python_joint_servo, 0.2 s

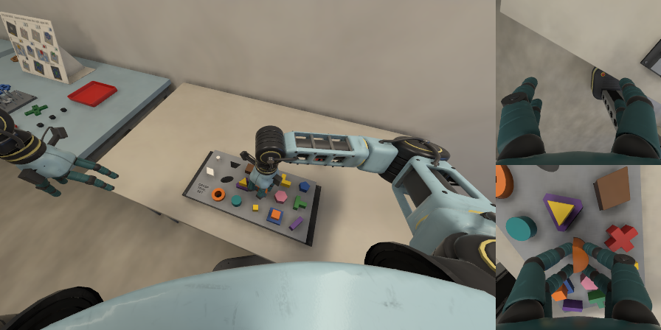R joints 64 38 -81 122 -112 94 -51, 357 -87 54, 0 0 -100, 67 -75 0, 11, tips 19 -13 130, 19 14 130, -19 13 130, -19 -13 130. L joints 87 91 -83 118 -88 94 -63, 378 399 164, 0 0 -100, 0 -100 0, 112, tips 19 66 131, 19 -66 131, -19 -66 131, -19 66 131. Torso joints 730. Base. Camera 123 -7 561, 55 -7 -83, -13 -99 0
right.servo_j([1.110, 0.670, -1.409, 2.126, -1.950, 1.642, -0.886])
right.gripper.move(0.011)
right.move_thumb(0.019, -0.013, 0.130)
right.move_index(0.019, 0.014, 0.130)
right.move_middle(-0.019, 0.013, 0.130)
right.move_ring(-0.019, -0.013, 0.130)
left.servo_j([1.521, 1.592, -1.444, 2.063, -1.534, 1.639, -1.098])
left.gripper.move(0.112)
left.move_thumb(0.019, 0.066, 0.131)
left.move_index(0.019, -0.066, 0.131)
left.move_middle(-0.019, -0.066, 0.131)
left.move_ring(-0.019, 0.066, 0.131)
torso.move(0.730)
base.move(0.000, 0.000, 0.000)

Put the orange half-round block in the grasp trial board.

right.servo_j([1.103, 0.669, -1.417, 2.120, -1.961, 1.632, -0.888])
right.gripper.move(0.000)
right.move_thumb(0.019, -0.005, 0.127)
right.move_index(0.019, -0.002, 0.124)
right.move_middle(-0.019, -0.001, 0.124)
right.move_ring(-0.019, 0.001, 0.124)
